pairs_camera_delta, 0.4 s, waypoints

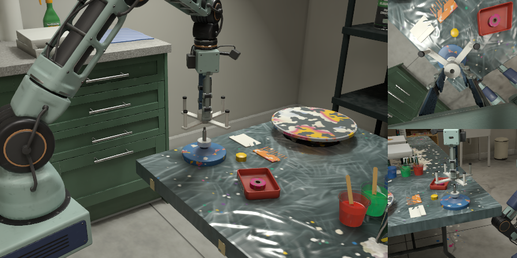R 31 -56 1214, -1 92 40, 17 40 -90, 42. Camera 592, 1 -91 -40

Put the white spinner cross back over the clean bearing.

position x=+1 y=+9 z=+7 rotation rx=+0.1 ry=-0.6 rz=-0.1 grip=-9
